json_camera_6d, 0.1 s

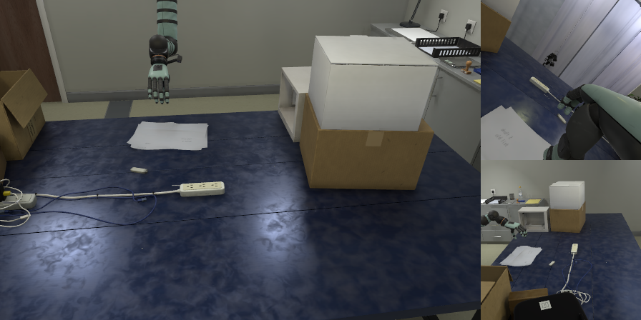R -292 -237 1475, 3 96 27, 14 26 -95, 71, tips 15 3 124, 24 90 125, 5 89 125, -14 88 122, -37 90 109. Base. Camera 1019, 2 -84 -55
{"arm": {"position": [-0.292, -0.237, 1.475], "rotation": [0.990, -0.065, 0.128, 0.141, 0.262, -0.955], "gripper": 0.071, "thumb": [0.015, 0.003, 0.124], "index": [0.024, 0.090, 0.125], "middle": [0.005, 0.089, 0.125], "ring": [-0.014, 0.088, 0.122], "little": [-0.037, 0.090, 0.109]}, "base": [0.000, 0.000, 0.000]}

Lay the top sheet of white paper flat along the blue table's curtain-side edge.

{"arm": {"position": [-0.292, -0.225, 1.488], "rotation": [0.993, -0.051, 0.110, 0.120, 0.298, -0.947], "gripper": 0.089, "thumb": [0.015, -0.007, 0.124], "index": [0.025, 0.098, 0.126], "middle": [0.005, 0.102, 0.125], "ring": [-0.015, 0.100, 0.121], "little": [-0.039, 0.099, 0.105]}, "base": [0.000, 0.000, 0.000]}
